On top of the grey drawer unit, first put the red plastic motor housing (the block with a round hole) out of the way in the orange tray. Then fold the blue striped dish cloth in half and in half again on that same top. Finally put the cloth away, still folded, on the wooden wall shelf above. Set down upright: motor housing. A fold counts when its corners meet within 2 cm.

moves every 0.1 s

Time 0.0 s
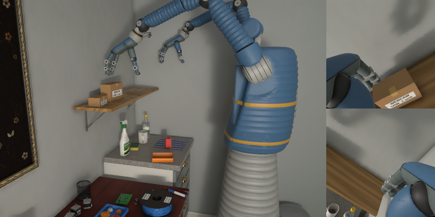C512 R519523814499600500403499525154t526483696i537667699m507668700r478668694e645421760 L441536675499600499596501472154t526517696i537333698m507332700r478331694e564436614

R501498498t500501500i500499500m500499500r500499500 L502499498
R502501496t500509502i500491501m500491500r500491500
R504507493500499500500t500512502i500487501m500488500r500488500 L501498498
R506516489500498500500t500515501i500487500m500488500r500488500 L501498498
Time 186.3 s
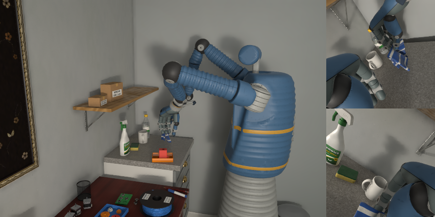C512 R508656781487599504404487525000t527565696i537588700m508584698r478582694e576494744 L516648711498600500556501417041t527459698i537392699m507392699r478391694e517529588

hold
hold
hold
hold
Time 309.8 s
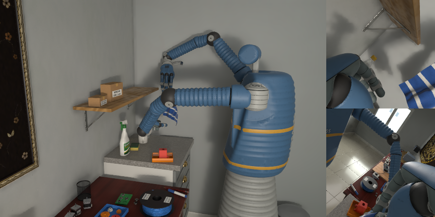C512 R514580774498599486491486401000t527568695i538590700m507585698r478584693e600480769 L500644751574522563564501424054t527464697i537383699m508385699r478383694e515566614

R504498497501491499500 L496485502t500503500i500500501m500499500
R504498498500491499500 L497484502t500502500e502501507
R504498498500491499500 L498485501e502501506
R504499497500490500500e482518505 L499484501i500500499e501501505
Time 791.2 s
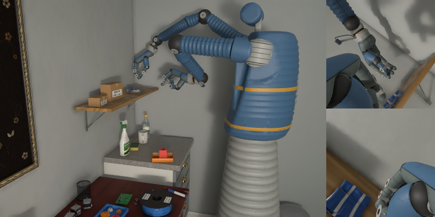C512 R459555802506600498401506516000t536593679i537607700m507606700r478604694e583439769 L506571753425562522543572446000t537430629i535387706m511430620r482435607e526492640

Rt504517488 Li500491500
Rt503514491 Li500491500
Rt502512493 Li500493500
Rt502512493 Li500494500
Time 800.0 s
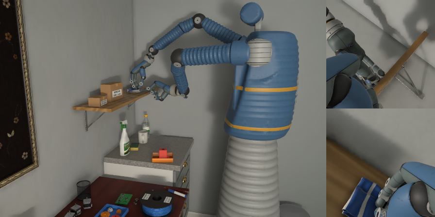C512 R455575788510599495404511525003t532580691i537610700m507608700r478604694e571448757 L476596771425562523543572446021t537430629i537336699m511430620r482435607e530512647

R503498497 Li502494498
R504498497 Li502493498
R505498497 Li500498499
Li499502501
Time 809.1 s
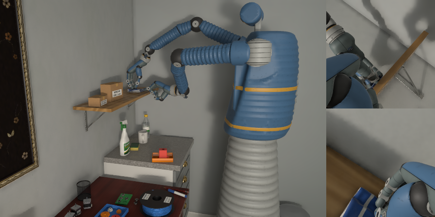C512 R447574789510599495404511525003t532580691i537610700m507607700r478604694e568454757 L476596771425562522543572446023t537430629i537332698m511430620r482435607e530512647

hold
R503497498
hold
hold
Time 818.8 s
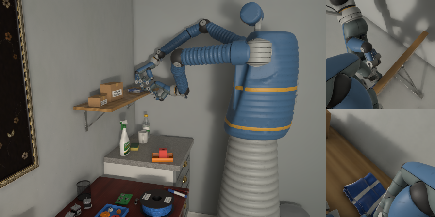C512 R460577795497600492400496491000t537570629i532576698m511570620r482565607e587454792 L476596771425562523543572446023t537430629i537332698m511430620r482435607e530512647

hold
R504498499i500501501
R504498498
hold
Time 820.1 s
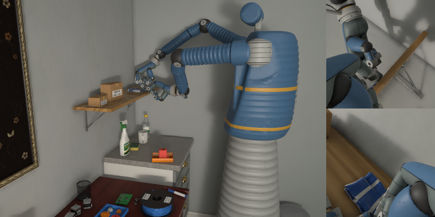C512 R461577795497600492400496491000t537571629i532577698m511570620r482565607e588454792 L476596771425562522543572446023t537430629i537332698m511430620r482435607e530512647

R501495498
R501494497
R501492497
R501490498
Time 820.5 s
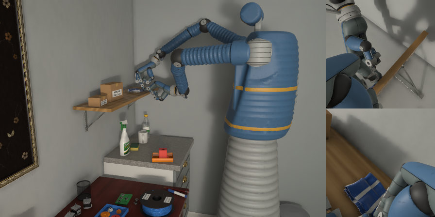C512 R461576795497600492400496491000t537570629i532577699m511570620r482565607e588453792 L476596771425562522543572446023t537430629i537332698m511430620r482435607e530512647

R501487499
R500484500
R499482502
R499481503
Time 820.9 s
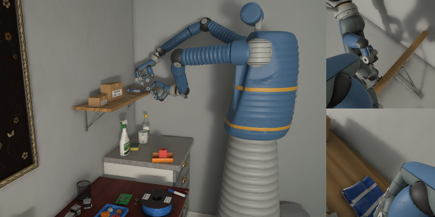C512 R460571796497600492400496491000t537570629i532577699m511570620r482565607e589451791 L476596771425562522543572446023t537430629i537332698m511430620r482435607e530512647

R498481503
R498483502
R499487501
hold
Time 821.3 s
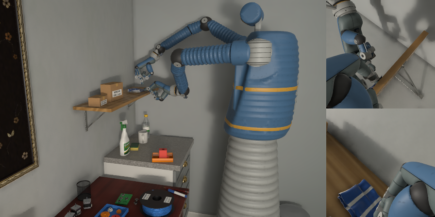C512 R459566797497600492400496491000t537570629i532577699m511570620r482565607e590450790 L476596771425562522543572446023t537430629i537332698m511430620r482435607e530512647

R501495499
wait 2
L502498498
L504498498
L506498497
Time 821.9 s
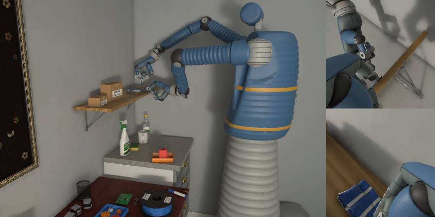C512 R459566797497600492400496491000t537570629i532577699m511570620r482565607e590449790 L476596771425562522543572446023t537430629i537332698m511430620r482435607e530512647

L507497497
L508496495
L509495494
L510494493
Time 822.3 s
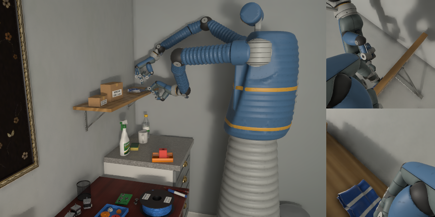C512 R459566797497600492400496491000t537570629i532577699m511570620r482565607e590449790 L479595770425562523543572446023t537430629i537332698m511430620r482435607e529511647

L510493493
R502498498 L499499499
hold
hold
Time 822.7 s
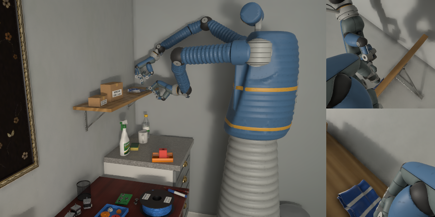C512 R459566797497600492400496491000t537570629i532577699m511570620r482565607e590450790 L479595770425562522543572446023t537430629i537332698m511430620r482435607e529511647

hold
hold
R502498497 L502497498
R502499496 L503497499
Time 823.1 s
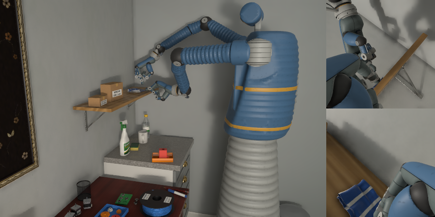C512 R459566797497600492400496491000t537570629i532577699m511570620r482565607e590449790 L479595770425562522543572446023t537430629i537332698m511430620r482435607e529511647

R502502495 L504498502
R501504495500500499500 L504498504
R501506494 L504498505
R500506494500500499500 L504498505
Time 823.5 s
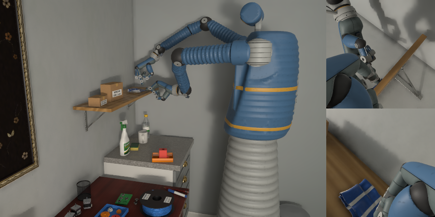C512 R460568796497600492400497491000t537570629i532577699m511570620r482565607e589450790 L480595771425562522543572446023t537430629i537332698m511430620r482435607e530511648

R501507493500500499500 L504498505
R501507493 L503498504
R501507493501500499500 L501498503
R501507494501500499500
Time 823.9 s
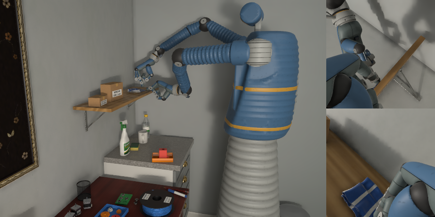C512 R459571795499600492400498491000t537570629i532577699m511570620r482565607e587451789 L481595773425562522543572446023t537430629i537332698m511430620r482435607e531512650

R501507494 L500499500
R501506495500500499500 L500500499
R501504495500500499500 L500500499
R501502495 L500499500
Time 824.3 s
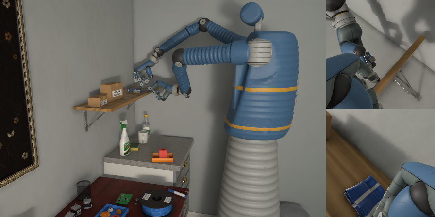C512 R459574793500600492400500491000t537570629i532577699m511570620r482565607e586452788 L480596774425562522543572446023t537430629i537332698m511430620r482435607e532512650

hold
hold
L501498498
hold
hold
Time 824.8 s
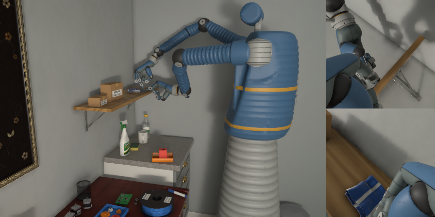C512 R459574793501600492400500491000t537570629i532577699m511570620r482565607e585452788 L480596774425562522543572446023t537430629i537332698m511430620r482435607e532512651

hold
hold
R501498498
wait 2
R501499498 L501498497
R501500498
R502501499 L500499497
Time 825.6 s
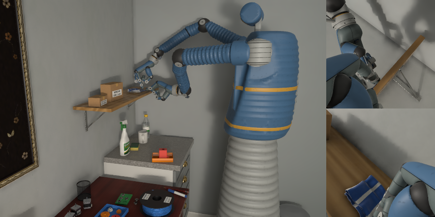C512 R459575793501600492400500491000t537570629i532577699m511570620r482565607e585453788 L480596774425562522543572446023t537430629i537332698m511430620r482435607e532512650

R502502498 L500499497
R502502499 L500499497
R501502498
R501501499
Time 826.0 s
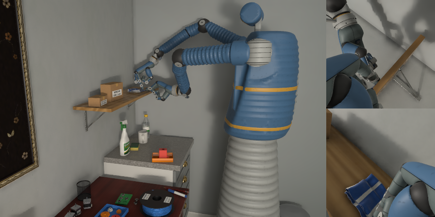C512 R459576793501600492400500491000t537570629i532577699m511570620r482565607e585454788 L479596774425562522543572446023t537430629i537332698m511430620r482435607e531512650

R501500498
hold
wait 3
R502498497
R503498497
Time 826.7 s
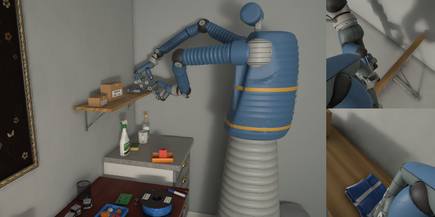C512 R459577793501600492400500491000t537570629i532577699m511570620r482565607e585454788 L479596774425562522543572446023t537430629i537332698m511430620r482435607e531512650

R503498496
R504498496 L501498498
hold
R503498496
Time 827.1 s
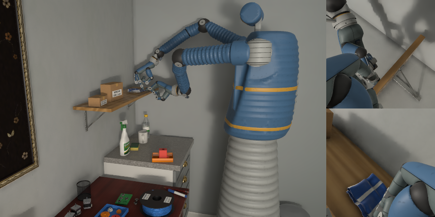C512 R460577793500600492400500491000t537570629i532577699m511570620r482565607e585453788 L479596774425562522543572446023t537430629i537332698m511430620r482435607e531512650

R503498497
hold
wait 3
R502498497
hold
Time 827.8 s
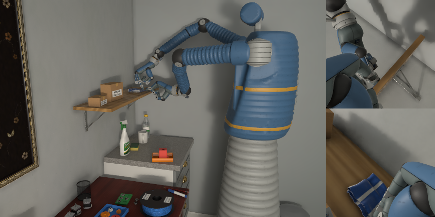C512 R460577792501600492400500491000t537570629i532577699m511570620r482565607e585453788 L479596774425562522543572446023t537430629i537332698m511430620r482435607e531512650

R503498496
R503498496
R503498495
R503497496
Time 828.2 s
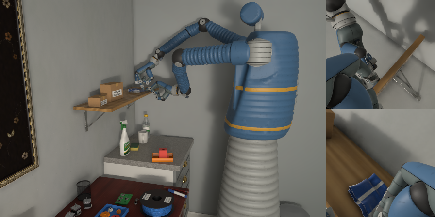C512 R461577792501600492400500491000t537570629i532577699m511570620r482565607e586452788 L479596774425562522543572446023t537430629i537332698m511430620r482435607e531512650

R503497496
hold
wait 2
R501497498
R501496498
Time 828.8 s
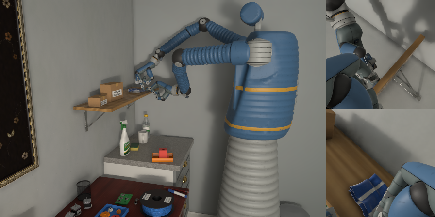C512 R461577791501600492400500491000t537570629i532577699m511570620r482565607e586452788 L479596774425562522543572446023t537430629i537332698m511430620r482435607e531512650

R501494498
R501493498
R501491498
R501490498
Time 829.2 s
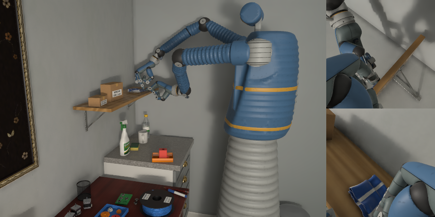C512 R461575791501600492400500491000t537570629i532577699m511570620r482565607e586451788 L479596774425562522543572446023t537430629i537332698m511430620r482435607e531512650

R500486499
R500484500
R499483503
R499485505
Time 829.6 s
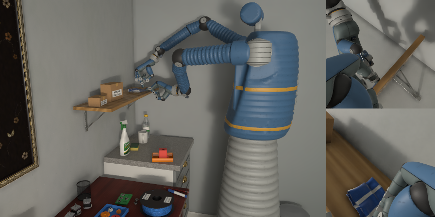C512 R461571792500600492400500491000t537570629i532577699m511570620r482565607e587449787 L479596774425562522543572446023t537430629i537332698m511430620r482435607e531512650

R498487508
R499488509
R499488509
R499487509
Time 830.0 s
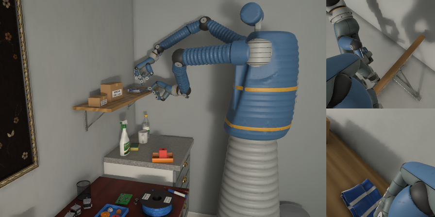C512 R460568795501600492400500491000t537570629i532577699m511570620r482565607e588450788 L479596774425562522543572446023t537430629i537332698m511430620r482435607e531512650

R499486508
R499486508
R500490505
hold
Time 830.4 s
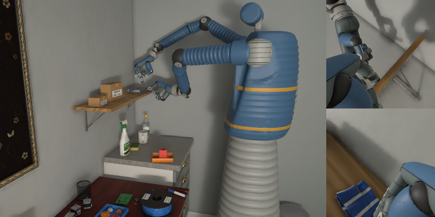C512 R459564799501600492400500491000t537570629i532577699m511570620r482565607e588450788 L479596774425562522543572446023t537430629i537332698m511430620r482435607e531512650

hold
R501498498
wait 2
L502498497
L503497497
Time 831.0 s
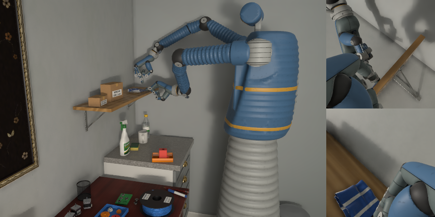C512 R459564799501600492400500491000t537570629i532577699m511570620r482565607e588450788 L479596774425562522543572446023t537430629i537332698m511430620r482435607e531512650

L505497496
L507496496
L510496496
L511494495
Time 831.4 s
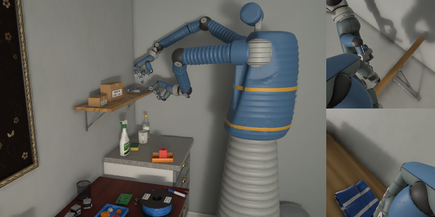C512 R459564799501600492400500491000t537570629i532577699m511570620r482565607e588450788 L482595773425562523543572446023t537430629i537332698m511430620r482435607e531512650

L512491494
R502498498 L499499498
L495501500
hold
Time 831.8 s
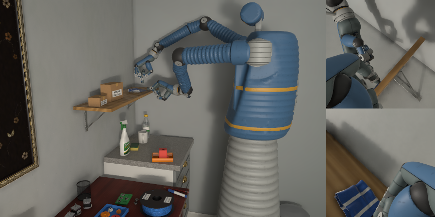C512 R459563799501600492400500491000t537570629i532577699m511570620r482565607e588450788 L482595773425562522543572446023t537430629i537332698m511430620r482435607e531511650

hold
hold
L505496497
L508494495
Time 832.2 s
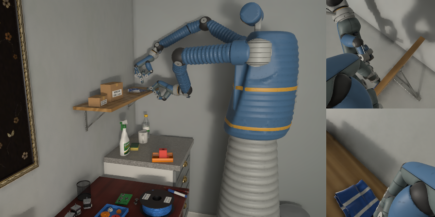C512 R459564799501600492400500491000t537570629i532577699m511570620r482565607e588450788 L482595773425562522543572446023t537430629i537332698m511430620r482435607e531511650

L513490494
L516487492
L518484490
L519482488
